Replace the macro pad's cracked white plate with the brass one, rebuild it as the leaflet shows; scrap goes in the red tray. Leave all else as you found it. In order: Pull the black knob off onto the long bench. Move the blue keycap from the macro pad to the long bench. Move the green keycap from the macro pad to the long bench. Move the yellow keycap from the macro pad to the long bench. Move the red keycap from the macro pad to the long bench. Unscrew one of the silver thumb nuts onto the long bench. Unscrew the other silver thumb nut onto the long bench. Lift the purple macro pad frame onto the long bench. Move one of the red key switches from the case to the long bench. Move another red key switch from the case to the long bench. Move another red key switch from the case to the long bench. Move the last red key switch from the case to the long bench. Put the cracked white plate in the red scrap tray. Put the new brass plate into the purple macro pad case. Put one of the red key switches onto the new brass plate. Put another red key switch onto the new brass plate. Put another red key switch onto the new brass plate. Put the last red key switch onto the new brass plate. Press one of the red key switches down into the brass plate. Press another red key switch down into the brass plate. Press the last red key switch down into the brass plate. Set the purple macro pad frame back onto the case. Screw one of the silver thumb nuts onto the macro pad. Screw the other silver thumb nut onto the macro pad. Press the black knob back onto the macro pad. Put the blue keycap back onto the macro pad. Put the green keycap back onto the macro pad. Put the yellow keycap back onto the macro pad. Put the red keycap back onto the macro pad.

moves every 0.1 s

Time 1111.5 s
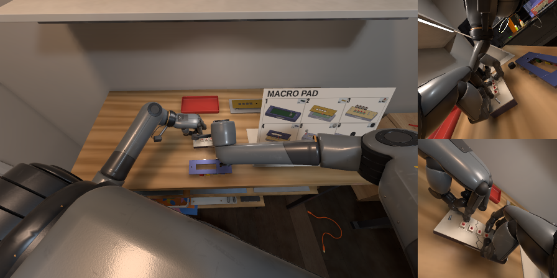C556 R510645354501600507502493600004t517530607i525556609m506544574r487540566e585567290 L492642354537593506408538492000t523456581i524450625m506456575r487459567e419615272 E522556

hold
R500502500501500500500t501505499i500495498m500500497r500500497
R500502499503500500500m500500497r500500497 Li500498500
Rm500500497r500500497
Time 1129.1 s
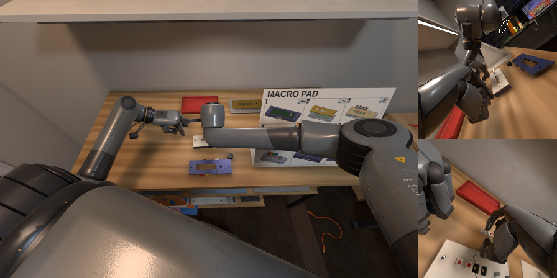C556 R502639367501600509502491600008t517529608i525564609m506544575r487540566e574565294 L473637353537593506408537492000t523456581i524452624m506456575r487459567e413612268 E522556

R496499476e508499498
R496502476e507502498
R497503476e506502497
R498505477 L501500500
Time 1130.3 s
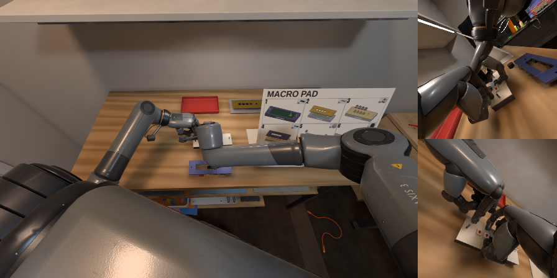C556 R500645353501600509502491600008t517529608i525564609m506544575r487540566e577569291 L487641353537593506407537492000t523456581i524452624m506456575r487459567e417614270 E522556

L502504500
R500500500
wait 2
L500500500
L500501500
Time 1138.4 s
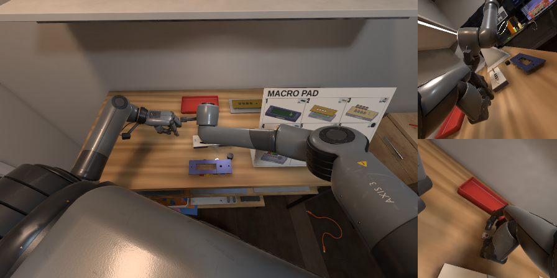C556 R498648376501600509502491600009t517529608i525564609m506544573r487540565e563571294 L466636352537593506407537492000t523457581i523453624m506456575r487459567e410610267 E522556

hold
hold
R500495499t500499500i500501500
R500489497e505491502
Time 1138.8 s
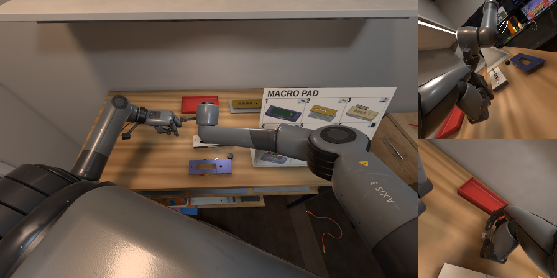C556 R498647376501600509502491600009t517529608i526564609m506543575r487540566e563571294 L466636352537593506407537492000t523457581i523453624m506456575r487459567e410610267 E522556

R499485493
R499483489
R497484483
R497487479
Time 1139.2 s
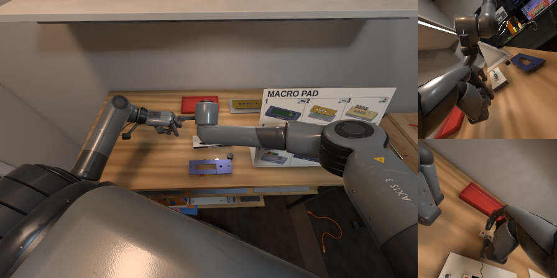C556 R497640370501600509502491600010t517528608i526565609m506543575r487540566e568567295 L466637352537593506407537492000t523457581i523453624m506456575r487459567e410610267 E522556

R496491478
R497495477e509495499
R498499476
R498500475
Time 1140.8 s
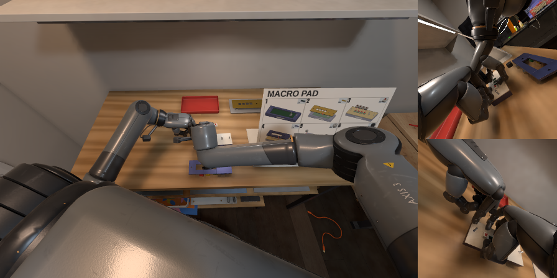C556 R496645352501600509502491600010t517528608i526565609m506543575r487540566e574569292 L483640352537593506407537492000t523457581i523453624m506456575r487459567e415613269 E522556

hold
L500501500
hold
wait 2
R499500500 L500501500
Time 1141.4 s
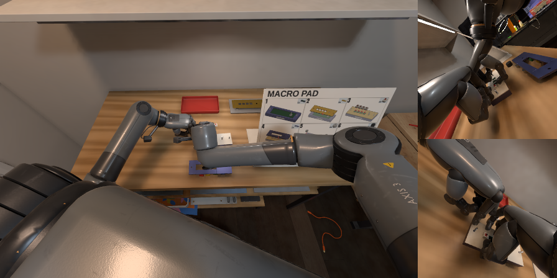C556 R496645352501600509502491600010t517527608i526565609m506543575r487540566e574569292 L483641352537593506407537492000t523457581i523453624m506456575r487459567e416614269 E522556

R499501500 L499502500
L499503500
R500502500 L500503500
R500503500 L500504500
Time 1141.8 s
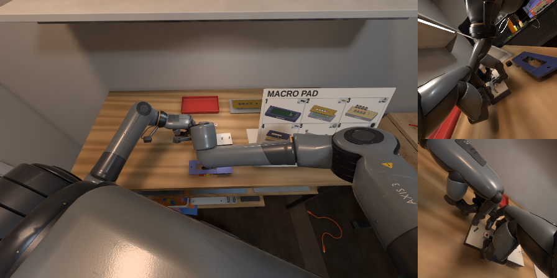C556 R495645352501600509502491600010t517527607i526565609m506543575r487540566e574569293 L483642353537593506408537492000t523457581i523453624m506456575r487459567e416614269 E522556

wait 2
Rt500500501i500501500 L500504500
hold
Rt501500501
hold
Rt501502501i500497500
Rt500504501i499495500
hold
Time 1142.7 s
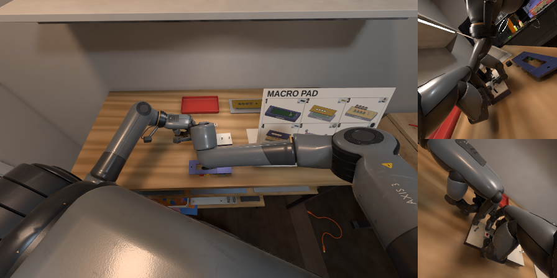C556 R495645352501600509501491600006t517530607i525562609m506543575r487540566e574570293 L483642353537593506408537492000t523457581i523453624m506456575r487459567e416614270 E522556

R500502501t500503500i499495500
Ri499495500
Ri499495500 Li500499500
Rt500502501i500499500
Rt500499500i500498499
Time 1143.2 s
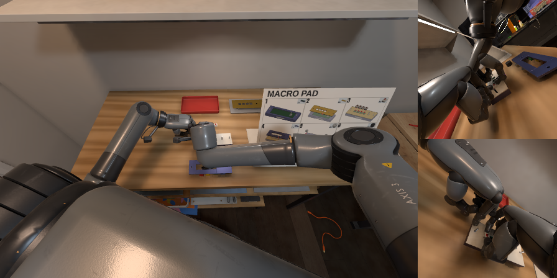C556 R495645352501600509502491600002t517532608i525558610m506543575r487540566e574570293 L483642353537593506408537492000t523457581i523453624m506456575r487459567e416614269 E522556

Rt501502499i500497498m500500498r500500498
Rt501503498i500495497m500500497r500500497
Rt501504498i500494497
Rt501506498i500493497m500500497r500500497
Rt501510496i499489494m500500497r500500497
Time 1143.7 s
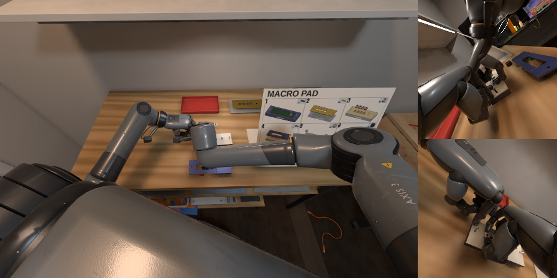C556 R495645352501600509502491600002t517532607i525558609m506544571r487540563e574570293 L483642353537593506408537492000t523457581i523453624m506456575r487459567e416614269 E522556

Rt502514494i499486492m500500497
Rm500500497r500500497
Rt503515493i499485491m500500497
R501500500m500500497r500501497
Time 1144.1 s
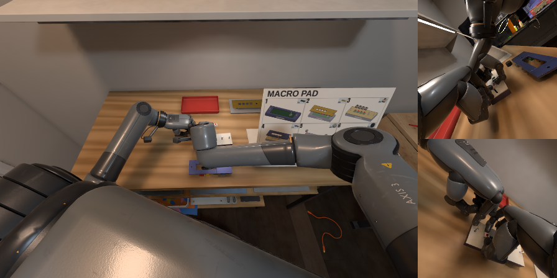C556 R495645352501600509502491600002t517532607i525558609m506544567r487540559e574570293 L483642353537593506408537492000t523457581i523453624m506456575r487459567e416614269 E522556

R501498500m500500497 Li500498500
R501497500 Li500498500
R500495500t502514493m500501498r500501499 Li500497500
R500494500
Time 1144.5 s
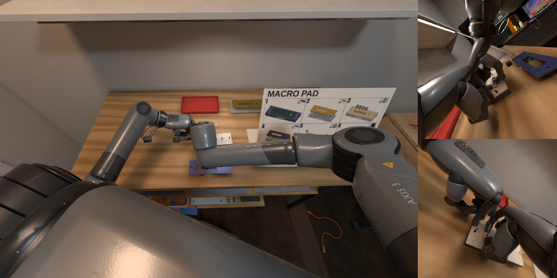C556 R495644352501600509502491600002t517532608i525558610m506544565r487542558e574569293 L483642353537593506408537492000t523457581i524452624m506456575r487459567e416614269 E522556

R501495500 Li500497500
Rm500501499r500501499 Li500496500
R500500501
hold
R500500500 Li500496501
Rt503513494i499486491 Li500495501
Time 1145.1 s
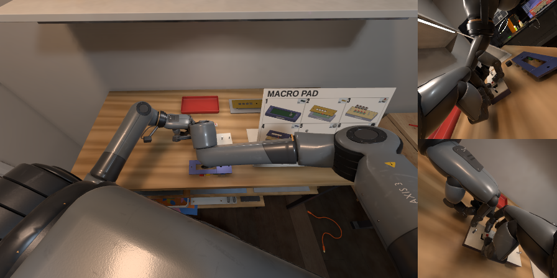C556 R495643352501600509502491600003t517532608i525557610m506545563r486543557e574569293 L483642353537593506408537492000t523457581i524452624m506456575r487459567e416614269 E522556

Rt502511495i499488493 L500499500
R500500501t502509496i499490494 L498494500
R500496501t502508496 L489491499
R500492502t502507496i500492495 L479492499i500501500
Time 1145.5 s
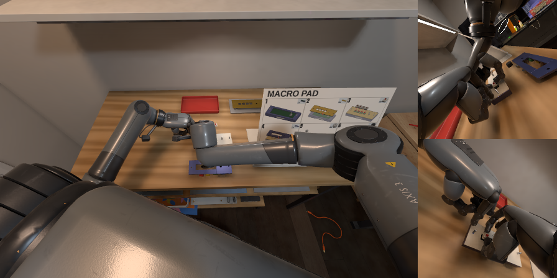C556 R495642352501600509502491600003t517532608i525557610m506545563r486543557e574568292 L481639352537593506407537492000t523456581i524451624m506456575r487459567e414613268 E522556

R499492509 L473494499i500502499
R497495517t501506497i499493496 L472496499e494497494
R496498521 L472497499
R497498521 L473498500i500501500
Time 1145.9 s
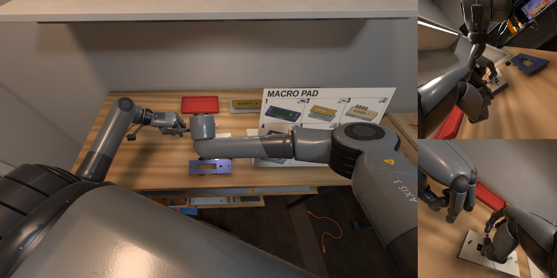C556 R494640358501600509502491600003t517532608i525557610m506545563r486543557e572567294 L469637352537593506408537492000t523456581i523453623m506456575r487459567e411611266 E522556

R497498521i499494496 L476498500i500502499
R497500521t501506498e486497504 L481498499i500502500
R497504521 L486499499i500499500
R497507520 L491499500i500500501
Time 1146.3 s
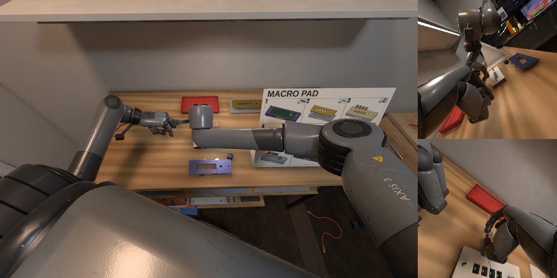C556 R493640367501600509502491600003t517531608i525557609m506545563r486543557e566567295 L461637352537593506408537492000t523456581i523454623m506456575r487459567e409610265 E522556

R497509519 L496500500
R498509518 L499500499i500501500
R499510513 Li500501500
R499511507
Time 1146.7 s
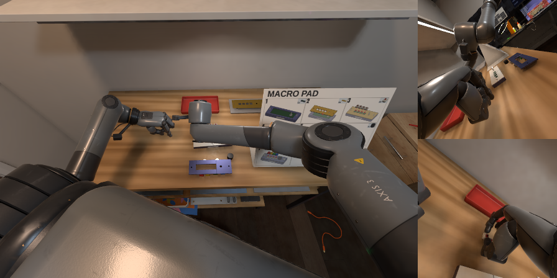C556 R492644374501600509502491600003t517531608i525557609m506545563r486543557e559569295 L459637352537593506407537492000t523456581i523453624m506456575r487459567e408609265 E522556

R500510503
R500508501
hold
hold
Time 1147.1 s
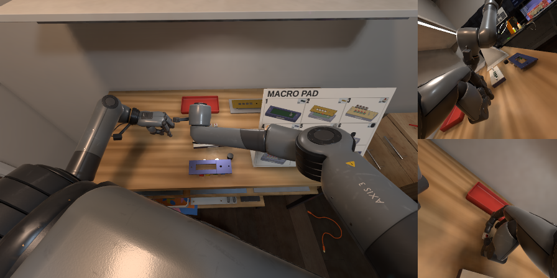C556 R491648375501600509502491600003t517531608i525557609m506545563r486543557e557571294 L459637352537593506407537492000t523456581i523453624m506456575r487459567e408609265 E522556

hold
R501501499
R500502499
R500502500
Ri500495498
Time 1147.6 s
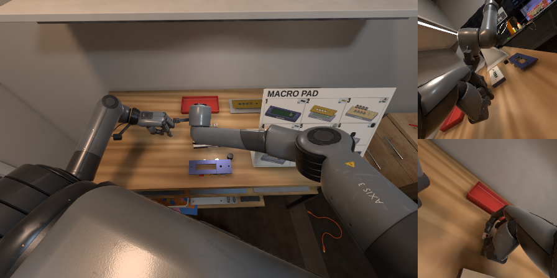C556 R492648375501600509502491600003t517531608i525557609m506545563r486543557e557572294 L459637352537593506407537492000t523456581i523453624m506456575r487459567e408609265 E522556

hold
hold
Rt501503498i500497498
Rt500499500i500500499
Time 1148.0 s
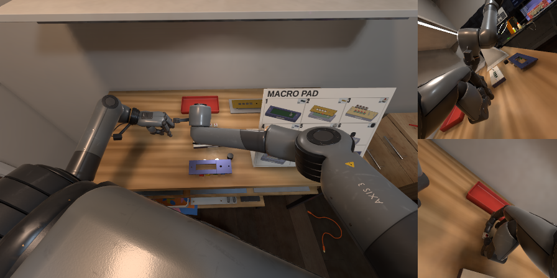C556 R492648375501600509502491600003t517532608i525557610m506545563r486543557e557572294 L459637352537593506407537492000t523456581i523453624m506456575r487459567e408609265 E522556

Ri500501499
Rt500498500i500502500
Rt500497500i500503500
Rt500495500i501507500m500499504r500499504
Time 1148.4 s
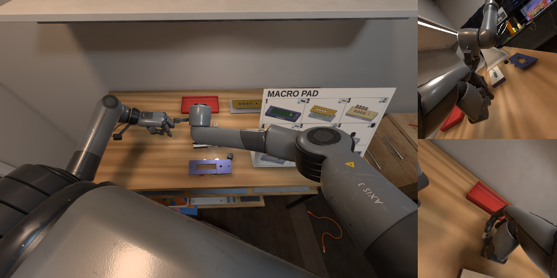C556 R492649375501600509502491600006t517530608i525559609m506545563r486543557e557572294 L459637352537593506407537492000t523456581i523453624m506456575r487459567e408609265 E522556

Rt500498500m500498507r500499505
Ri500504500m500498507r500499505
Rt500501500m500500507r500499505
Rr500499505
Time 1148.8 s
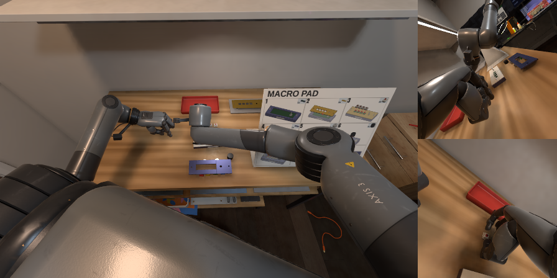C556 R492649375501600509502491600010t517528608i526564609m506543570r487542562e557572294 L459637352537593506407537492000t523456581i523453624m506456575r487459567e408609265 E522556

Rm500501503r500499504
Rm500500502
Rr500500501
Re500504499
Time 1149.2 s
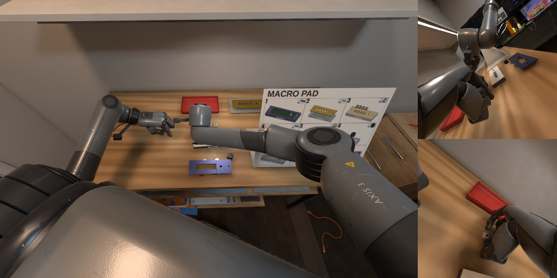C556 R492648375501600509502491600009t517528608i526564609m506544575r487540566e557572294 L459637352537593506407537492000t523456581i523453624m506456575r487459567e408609265 E522556

Re501515494
R500500499e500524490
Re498527487
Re495526487
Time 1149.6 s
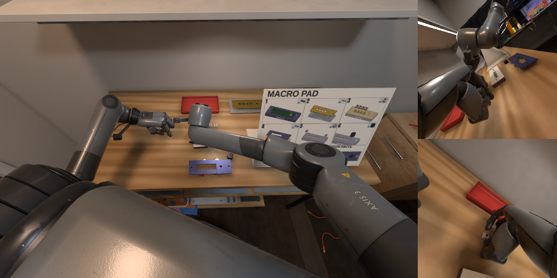C556 R492648375501600509502491600009t517528608i526564609m506544575r487541566e557580290 L459637352537593506407537492000t523456581i523453624m506456575r487459567e408609265 E522556

R500497499e496519490 L500500500
R501488499e503505498
R503479495e513495502
R508472488e524494502
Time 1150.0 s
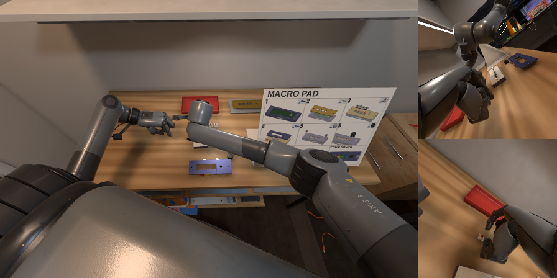C556 R493642374501600509502491600009t517528608i526564609m506544575r487541566e559584288 L459637352537593506408537492000t523456581i523453624m506456575r487459567e409609265 E522556

R514472479499499500500
R521479472499497500500
R524485467499497500500
R526488465498497500500e537508482
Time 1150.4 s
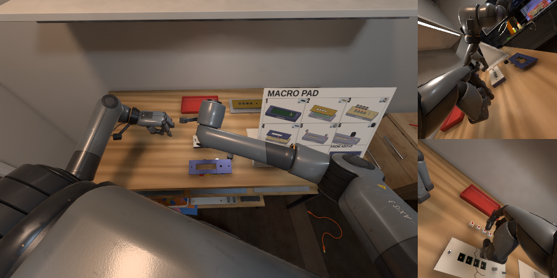C556 R501633362500600509498491600009t517528608i526564609m506544575r487541566e575584285 L459636352537593506408537492000t523456581i523453624m506456575r487459567e408609265 E522556

R525488466498497500500
R525488467498497499500
R524489466498497499500 L501500500500499500500
R523490464498497500500 L503498500499496501500
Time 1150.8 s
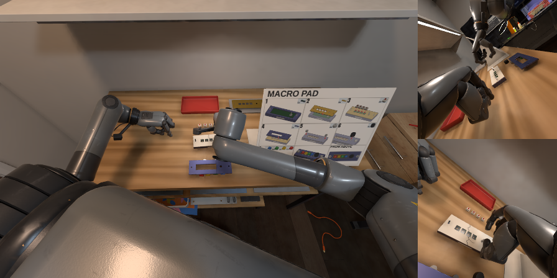C556 R512628347500600507494493600009t517528608i526564609m506544575r487541566e589586277 L460637352537593506408537491000t523456581i523453624m506456575r487459567e409609265 E522556

R522491463499497500500e531498478 L506496499499493502500
R522491462e530496477 L510494498499489504500
R521492461499498500500 L512493497498487504500
R521492461499497500500 L513492498498486504500
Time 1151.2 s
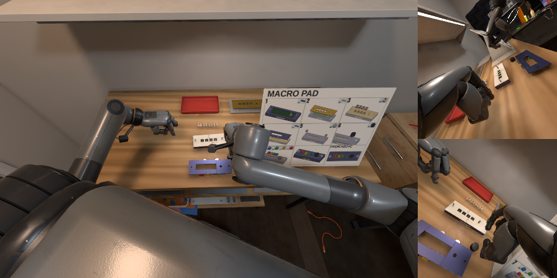C556 R520624333500600507491493599009t517528608i526564609m506544575r487541566e602585266 L463634351531595508408532477000t523456581i523453624m506456575r487459567e409610260 E522556

R520492462 L513493498499486504500
R519492463499498499500 L512493498499486504500
R516493466 L512493498499488503500
R511495476499499500500e509505476 L509494499499491503500
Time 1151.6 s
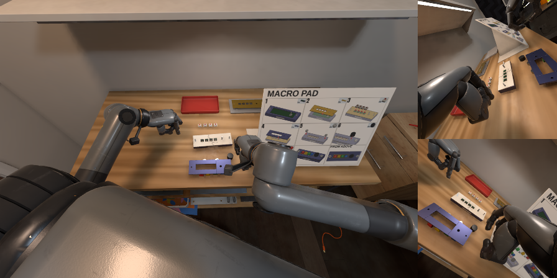C556 R528620317500600507488493599009t517528608i526564609m506544575r487541566e612584254 L469631351523596512414526457000t523456581i523453624m506456575r487459567e410611255 E522556

R505497485499498500500e496524475 L506496499499493502500
R499497489500496500500e472555464 L505497499499493502500
R503497490500499500500e447575447 L505497499499493502500
R508498489e434569443 L508495498499491502500
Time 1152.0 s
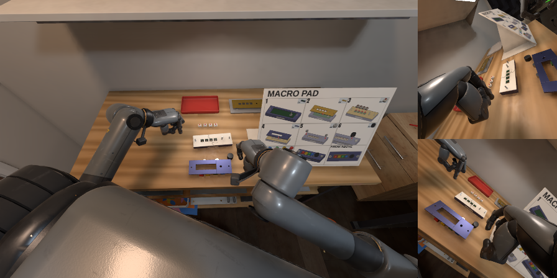C556 R530619312499600507486493599009t517528608i526564609m506544575r487541566e601604238 L472630351519597512418523447000t523456581i523453624m506456575r487459567e412612253 E522556

R510499488e433550450 L511493498499489503500
R507500492e455526470 L511493499499489504500
Re482508490 L510495500499490503500
R500501501500500499500 L507497501499492502500
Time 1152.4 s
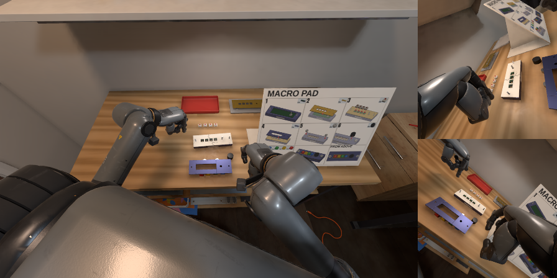C556 R532619309499600507486493599009t517528608i526564609m506544575r487541566e583617224 L476627351513598513426518435000t523456581i523453624m506456575r487459567e416614253 E522556

L505497500499495502500
L502498499500498501500
R500499499
L500500500
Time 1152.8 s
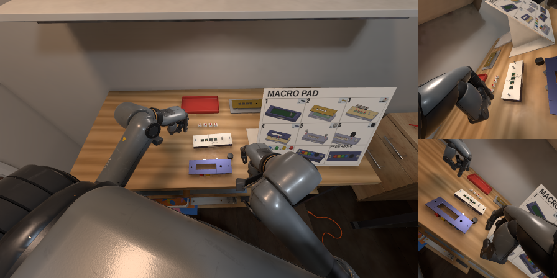C556 R532619309500600507486493599009t517528608i526564609m506544575r487541566e583617224 L477626351511598513428517432000t523456581i523453624m506456575r487459567e418615253 E522556

R500500500
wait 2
Lt500499501i500498501m500500501
Lt500500512i501484504m500500510
Lt497515535i503464505m500488532
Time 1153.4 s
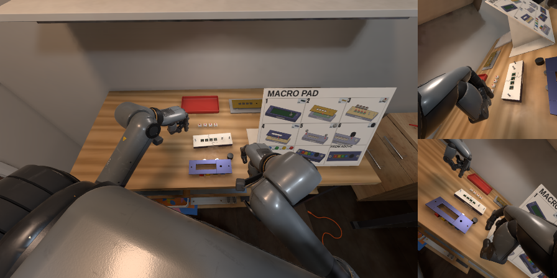C556 R532619309500600507486493599009t517528608i526564609m506544575r487541566e583617224 L477626351511598513428517433000t523456587i524445626m506457580r487459567e418615253 E522556

Lt494543541i504454501m500459546
Lt494554529i504458496m500445538
Lt497544510m500452519
Lt499521499i501486496m500471503
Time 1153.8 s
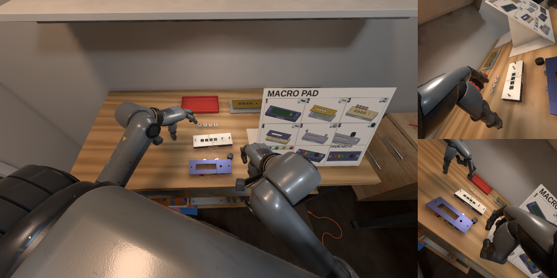C556 R532619309500600507486493599009t517528608i526564609m506544575r487541566e583617224 L477626351511598513428517433085t517505624i528400625m506407625r487459567e418615253 E522556

Lt500508498m500486500
hold
hold
R503504499499500500500 L503501500499497500500i500500501m500501500
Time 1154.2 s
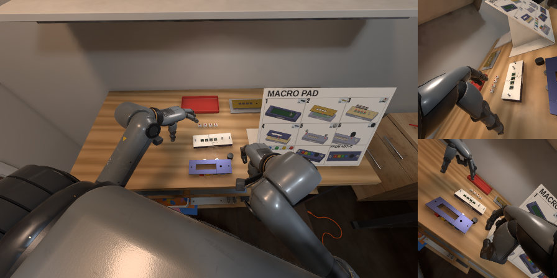C556 R532619309500600507486493599009t517528608i526564609m506544575r487541566e583617224 L477626351511598513428517433096t517512622i529394623m506393625r487459567e418615253 E522556

R507508497498499499500 L507502499498493501500t500498501i500502501m500503500
R512514495497497499500 L512502499498489501500t500497501i500504502m500502500r500500499
R515518494496496500500 L515502499498487501500t500499501i500502501r500501500
R515520493496496500500 L516502499497486501500t500499500i500501500
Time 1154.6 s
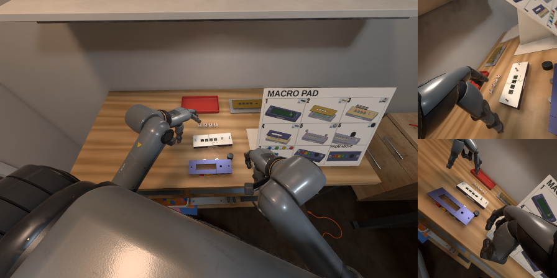C556 R537625307500600502481498598009t517528608i526564609m506544575r487541566e586616219 L482628351508599511441514421096t517511622i529396624m506395625r487460567e424617252 E522556

R513519494496496500500 L516503499497485501500t500494502i500503501m500505500r500500498
R510515496497497500500 L516504500497485502500t500496501i500503500m500504499r500499500
R506510497498498500500 L517503501497485502500t500495502i500499500m500501500e517505507
L516503501497485501500t499500500i500499499m500501500r500500501e508503511
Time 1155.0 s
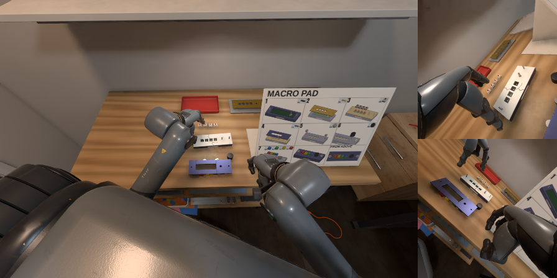C556 R541631305500600498477502597009t517528608i526564609m506544575r487541566e589614213 L489629351504600508460509409090t517506624i528401626m506398625r487459566e433620254 E522556

L515503501497485501500t500501500i500497499m500502500e504502514
R500500500 L515504500497486501500t500498501i500499500m500505500r500500499e504502516
R500500500 L516504499497486501500t500498500i500500499r500501500e507502517
L516504499497485501500t500497500m500504500e513503515
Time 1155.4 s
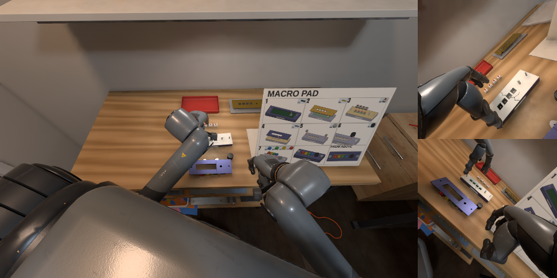C556 R541631305500600498478502597009t517528608i526564609m506544575r487541566e589614213 L496631351501600504481504402085t517504624i528402626m506402625r487460566e435621260 E522556

L516503499497485501500t500498499i500501499m500505500r500500501e515503516
L516504499497485501500t500497499i500502499m500504500e513502519
L516505500497486501500t500497500i500503500m500504500e510500522
L517509500497489501500t500496500i500504500e506499521
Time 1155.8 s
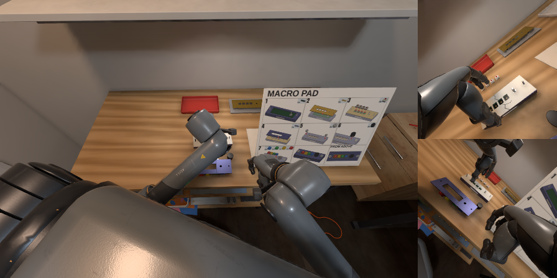C556 R541631305500600498478502597009t517528608i526564609m506544575r487541566e589614213 L503633351499600499502499400078t517501624i528405625m506407625r487460567e441622268 E522556

L516514500498493501500i500501500m500501500e502498517
L511519500t500494500i500502500m500502500r500500498e499499508
L506520500500499500500t499500500i500499500m500501500r500500499e498500499
L502516500t500496500i500502500m500503500e498500496
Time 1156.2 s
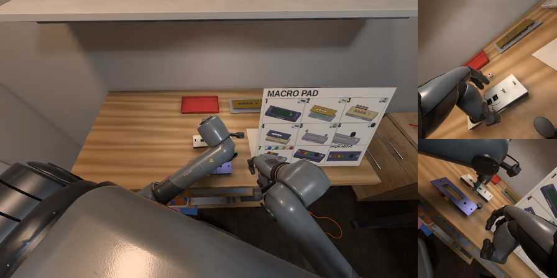C556 R541631305500600498478502597009t517528608i526564609m506544575r487541566e589614213 L507641352498600498508498400073t517497624i528406625m506409625r487460566e441622272 E522556

L501511500t500501500i500502500m500499500r500500501e498500497
L500506500t500501500m500499500
hold
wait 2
L500501499499500500500t500498500i500502500m500502500
